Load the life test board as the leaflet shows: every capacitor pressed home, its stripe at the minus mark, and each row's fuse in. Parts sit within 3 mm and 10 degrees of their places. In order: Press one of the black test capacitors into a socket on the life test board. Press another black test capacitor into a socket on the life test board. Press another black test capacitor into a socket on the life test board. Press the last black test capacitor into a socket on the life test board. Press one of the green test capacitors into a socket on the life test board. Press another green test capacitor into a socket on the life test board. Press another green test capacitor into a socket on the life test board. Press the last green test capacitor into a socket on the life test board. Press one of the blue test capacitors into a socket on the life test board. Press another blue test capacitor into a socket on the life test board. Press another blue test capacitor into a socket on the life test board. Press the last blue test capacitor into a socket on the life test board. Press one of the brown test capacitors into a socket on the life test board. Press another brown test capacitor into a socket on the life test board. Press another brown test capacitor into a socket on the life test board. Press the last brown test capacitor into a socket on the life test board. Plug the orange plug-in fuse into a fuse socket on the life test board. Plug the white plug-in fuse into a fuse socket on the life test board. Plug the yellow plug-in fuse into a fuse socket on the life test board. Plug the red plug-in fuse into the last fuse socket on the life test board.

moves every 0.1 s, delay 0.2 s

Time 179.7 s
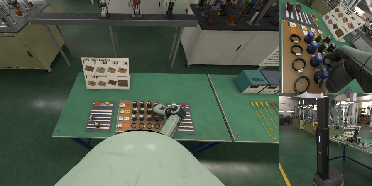C555 R533726350501600499433501574030t520529649i531578650m508577650r486552568e510662260 E500555

Rt500497500i500506500m500506500r500500501
Rt500494500i500508500m500511500r500498505
Rr500497508
Rt499498500m500504500r500497508
Rt499501500r500499506
Rr500500504
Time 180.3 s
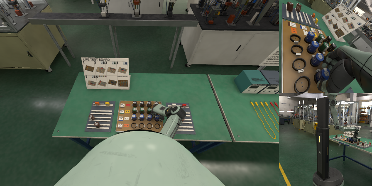C555 R533727350500600499433501574045t520523649i531586650m508588650r486549575e510662260 E500555

Rt500501500r500500502
hold
hold
R500496500t500499500i499502500m500501500
R500490500
R500483499r500500501
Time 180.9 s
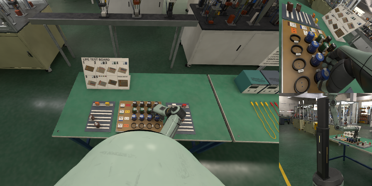C555 R533726350500600499433501574044t519525649i531587650m508588650r486549579e510662260 E500555

R502478499500501500500
R513478499500505500500
R524481498500511500500
R533489498499515500500
R538497497499517500500
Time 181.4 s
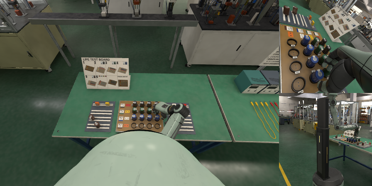C555 R539715350501600500440501580045t519524649i530588650m508588650r486549580e511662259 E500555

R540500497500517500500
R540499497500517500500
R540499497500518499500
R539499497500517499500
R536500497500516499500
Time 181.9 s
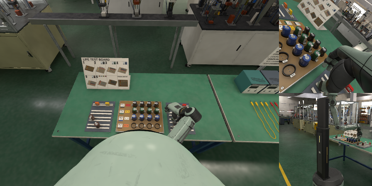C555 R561714348500600499470501595045t519524649i530588650m508588650r486549580e516661259 E500555

R533501498500515499500
R527504498500512499500
R523507498500510499500
R518510499500508499500
R514512500500506499500
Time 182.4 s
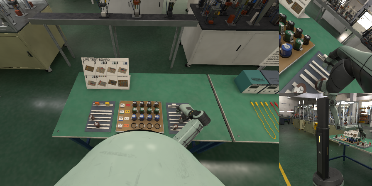C555 R578715347499600499495501600045t519524649i530588650m508588650r486549580e520660261 E500555

R509510500500504499500
R505506500500503499500
hold
R500500500
R500500500500500500500
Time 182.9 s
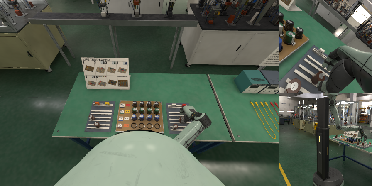C555 R583720347500600499503501600045t519524649i530588650m508588650r486549580e521659261 E500555

hold
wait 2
R500503500
R501506500
R501509501
R500511501
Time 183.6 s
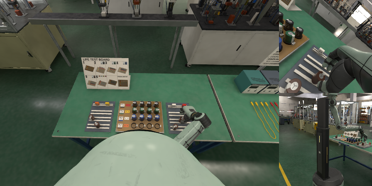C555 R583721347500600499503501600045t519524649i530588650m508588650r486549580e522659262 E500555

R500511500
R500511500
R500509500
R500507499
R500504499
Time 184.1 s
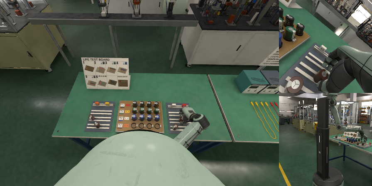C555 R583727347500600499503501600045t519524649i530588650m508588650r486549580e522659262 E500555

R500503500
R500502500
hold
hold
Rt500504500i500497500m500496500
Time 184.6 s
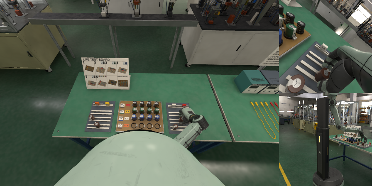C555 R583729347500600499503501600045t519524649i530588650m508588650r486549580e522659262 E500555

Rt500505500i500496500m500495500
Rt500505500i500496500m500495500
Rt500504500i500496500m500495500
Rt500504500i500496500m500495500
Rt500504500i501496500m500495500
Rt500504500i500496500m500495500
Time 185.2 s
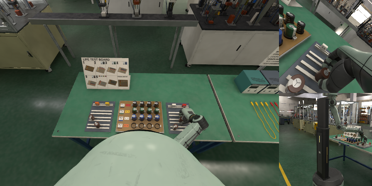C555 R583729347500600499503501600033t519530649i530583650m508582650r486549580e522659262 E500555

Rt500499500i500495500m501500500
Rt501510498i499496499m500495498r500500498
Rt502522494i499492498m500490496r500500496
Rt502525493i499492497m499490496
Rt502521494r500500496
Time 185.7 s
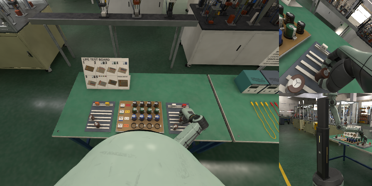C555 R583729347500600499503501600028t520532649i531579650m508578650r486549579e522659262 E500555

Rt502521494i499489497m499489496r500500497
R500497500m500489496r500500497
R499493500t501521494r500501497
R499487500
R499481501r500501497
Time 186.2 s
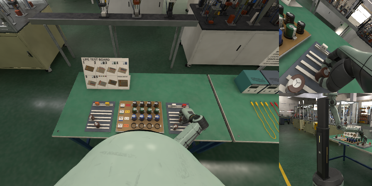C555 R583727347500600499503501600026t520534648i531579650m508578650r486549573e522659262 E500555

R498473501500501500500
R495467499500502500500r500501497
R486469498500506500500t502523493i498489497
R472477497500511501500t502526492i498488496m499487495r500501498
R462486495500515501500t503528491i497486496m499486495r500501499
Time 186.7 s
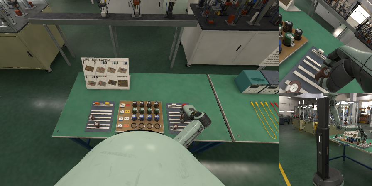C555 R581714347501600499506501600026t520534649i531579650m508578650r486550569e518661259 E500555

R457495493500517500500t503530490i498485496m499485494
R455500492500517500500
R455501493500517500500
R456501494500517500500
R456500495500517501500
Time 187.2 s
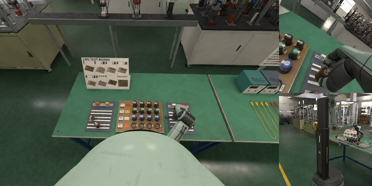C555 R560709344500600499535500594025t520534649i531579650m507577650r486552568e500664244 E500555

R457500495500516501500
R458500494500516501500
R459499493500516501500
R460499494500515501500
R461499495500515501500
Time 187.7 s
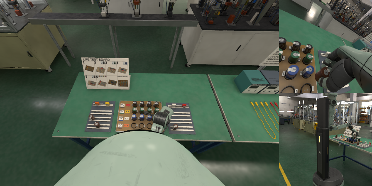C555 R536709340500600500563500578025t520534649i532579650m507577650r486552568e496663231 E500555

R461500495499515501500
R461500496499515501500
R461503495499515501500
R463506494499515501500
R471512495499511501500
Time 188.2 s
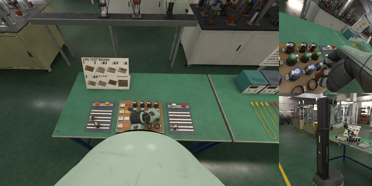C555 R514708337500600500583499556025t520534649i532579650m507577650r486552568e500663231 E500555

R481519497499507502500
R491522498499504502500
R498520500
R500516501
R500511501i497485495m500487495
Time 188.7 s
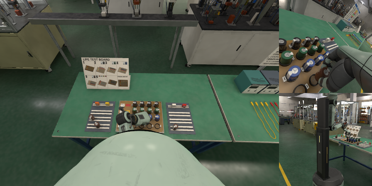C555 R503717334500600500591500542025t520534649i532579650m507577650r486552568e501664235 E500555

R500506500
hold
hold
Rt501522493i498488496m501490496r500500499
R500501499500496500500t501521494i498489497m501491497
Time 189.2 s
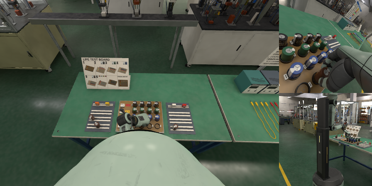C555 R503721335499600500591501542025t520534649i531579650m507577650r486552568e501664235 E500555

R501502499500489500500
R501503499500489500500
R501505499t501522493i498488497m500490496
R500506500t502524492i498487496m499489495
R500506500
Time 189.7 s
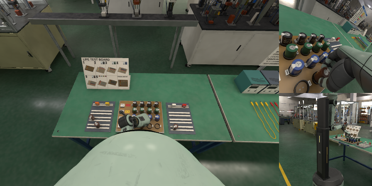C555 R503723335499600499585501553026t520534649i531579650m508577650r486552567e502663232 E500555

R500506500t502525492i498486496r500500501
R500506499t501528490i498485495m500488495
R501508499t501530490i497484495m500487495
R500509500
R500500501500500500500t500529490
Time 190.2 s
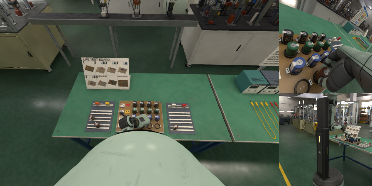C555 R503725335499600500585501552025t521534648i531579650m507576649r486552567e502663232 E500555

R500499500
hold
hold
hold
hold
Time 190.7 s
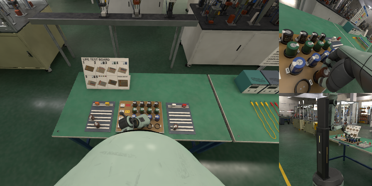C555 R503725334499600500585501552025t521534648i530580650m507576649r486552568e502663231 E500555

hold
R500499500500504500500
R500499500500508500500
R500501500500507500500t499529490m500488495
R500503500
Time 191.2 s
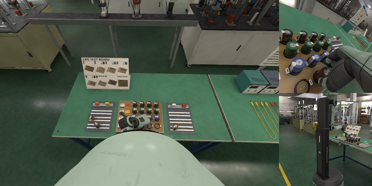C555 R503725334499600500588501548025t521534648i530580650m507576649r486552568e501663233 E500555

R500504499
R500506499
R500508499
R500508499
R500509499
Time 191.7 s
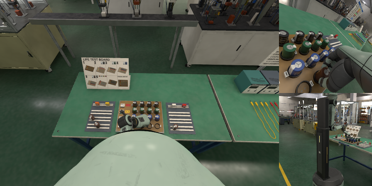C555 R503726335499600501590501544025t519534648i530579650m507577649r486552568e501663234 E500555

R501509499
R500500500
Rt503530490i499486496m500487495
hold
hold
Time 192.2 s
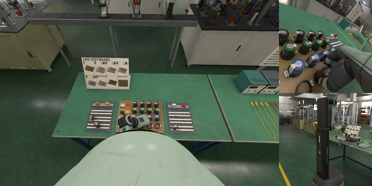C555 R503726335499600500590501544025t519534648i530579650m507577649r486552568e501663234 E500555

hold
hold
R501501500t502521493i498490497m500490496
Rt500506498i499497499m500497499
Rt500499500i500501500m500501500
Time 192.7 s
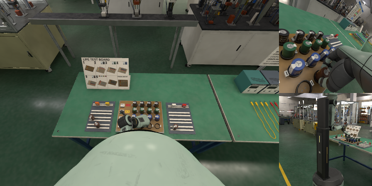C555 R503726335499600500590501544025t520534648i531579650m507577649r486552568e501663234 E500555

hold
Ri500501500m500501500
Rt500501500i500501500m500501500
Rt500498500i500504500m500504500
Rt500493500i500508500m500509500r500498504
Rt500492500m501509500r500499506
Rt500496500i500503500m501505500r500499506
Ri500499500r500499507
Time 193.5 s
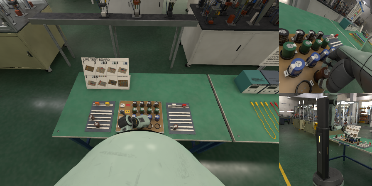C555 R503727334499600500590501544039t520527649i531587650m507584649r486550570e501663234 E500555

hold
Rr500499504
Rr500499502
hold
Rr500500501
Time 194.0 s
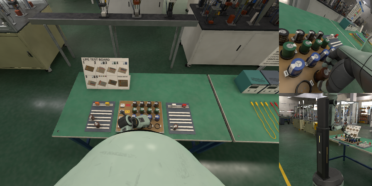C555 R503727335499600500590501544043t520525649i531587650m508587649r486548579e501663234 E500555

hold
R500499500t500499500i500501500m500501500
R500495499
R500490499
R499484499
R496479500
R484478502499498500500
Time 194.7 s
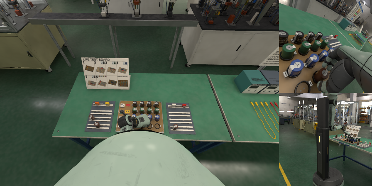C555 R503721334499600500590501544045t519524649i531588650m508588649r486548580e501663233 E500555

R471481505499497500500
R460489507500496500500
R453496509500495500500
R449500509499494500500
R449500509499494501500
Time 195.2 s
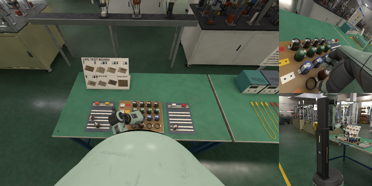C555 R483714337500600500586500550045t519524649i531588650m508588649r486548580e500664240 E500555

R449500509499495501500
R450501509500495501500
R451501508500494501500
R452500508499494501500
R453499509500495501500
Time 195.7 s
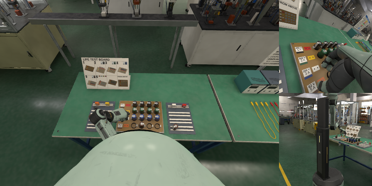C555 R456714342500600500580500559045t519524649i531588650m508588649r486548580e490663253 E500555

R453499509500495501500
R453499508500494501500
R452498508500494501500
R452499508500495501500
R452500508500495501500
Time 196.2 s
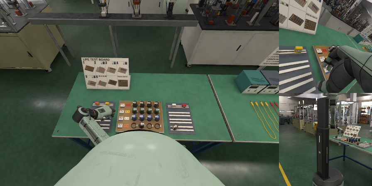C555 R429714346500600500574500567045t519524649i531588650m508588649r486548580e475659264 E500555

R455500507500495501500
R461500506500496501500
R467502506500496501500
R473505505500497501500
R481509503500498501500
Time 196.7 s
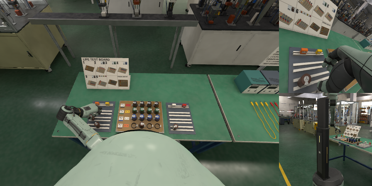C555 R408714349500600499569500573045t519524649i531588650m508588649r486548580e459651272 E500555

R487511502500498501500
R491510502
R494506501500499500500
R497502500
hold
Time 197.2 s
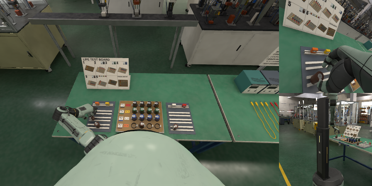C555 R401719351500600499567501575045t519524649i531588650m508588649r486548580e453647275 E500555

hold
R501501500
R501503500
R502506500
R501509501
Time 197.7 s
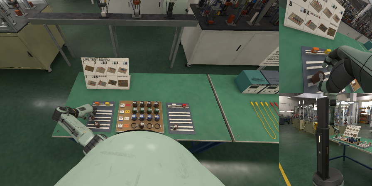C555 R401720351500600499566501575045t519524649i531588650m508588649r486548580e452647275 E500555

R501512500
R500512500
R500512500
R500509500
R501507500
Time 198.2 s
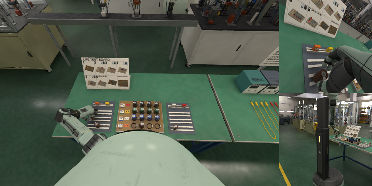C555 R401726351500600499566501575045t519524649i531588650m508588649r486548580e451645276 E500555

R500505501
R500503501
hold
hold
Rt500504500i500497500m500497500
Rt500505500i500496500m500496500
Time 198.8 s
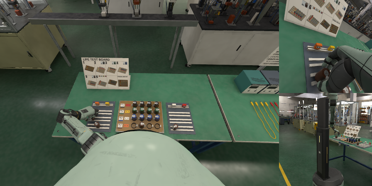C555 R401729351500600499566501575044t520525649i531587650m508588649r486548580e451645277 E500555

Rt500505500i500496500m500496500
Rt500504500i500496500m500496500
Rt500504500i500496500m500496500
Rt500504500i500496500m500496500
Rt500504500i500496500m500496500
Rt500499500i499500500m500496500
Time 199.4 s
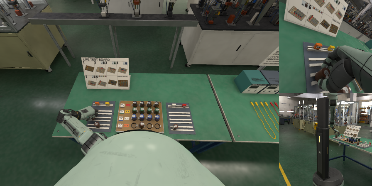C555 R401729351500600499566501575031t520531649i531581650m508581649r486548580e451645277 E500555

Rt500501500i499500500m500501500
Rt501512497i499495499m500496499r500500498
Rt502524493i499489497m500491496r500500496
Rt503531490i498485496m499486495
Rt503529490i498485495r500500496
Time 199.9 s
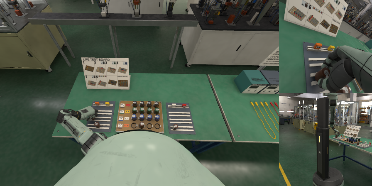C555 R401729351500600499566501575028t520533649i531580650m508579650r486549579e451645277 E500555

R500497500i498484495r500500497
R500493500r500500497
R500487500r500501497
R500480500
R502473500500499500500r500501497
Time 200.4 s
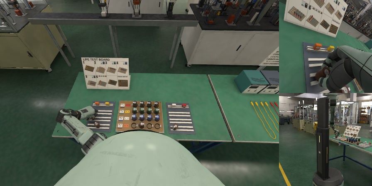C555 R401727351500600499566501575026t520535648i531580650m507579649r486549573e452646276 E500555

R506467498500497500500
R513468497500493500500r500501497
R521477496500488500500
R527486495500485500500
R530493494500483500500m500486494r500501499
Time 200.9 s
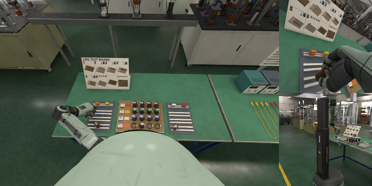C555 R405711350499600499560501580025t520535648i531580650m507579649r486550569e462653270 E500555

R531499494500482499500
R531501494500482499500
R531501495500483500500
R531501495500483500500
R531500495500482500500
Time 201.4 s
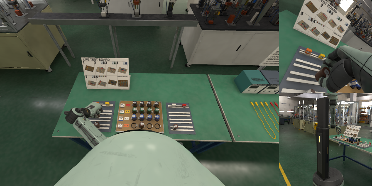C555 R421709347500600499531501595025t520535648i531579650m508579649r486551567e482661258 E500555

R532500495500482500500
R532500494500483500500
R531500493500483500500
R531499493501482500500
R531499494501482500500
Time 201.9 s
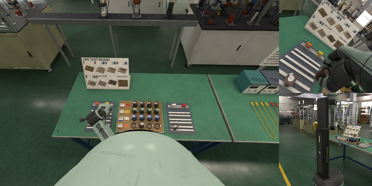C555 R439709344500600499497501600025t520535648i531579650m508579649r486551567e497664245 E500555

R532500495500483500500
R532500495500483500500
R531500495500482500500
R531501494500482500500
R531501495500482499500
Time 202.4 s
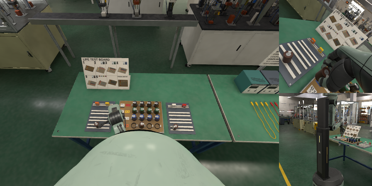C555 R456708341500600499463501593025t520535648i531579650m508579649r486551567e502663234 E500555

R531501495500482499500
R531500495500483499500
R531500495500482499500
R530501495499482499500
R528505495499484499500
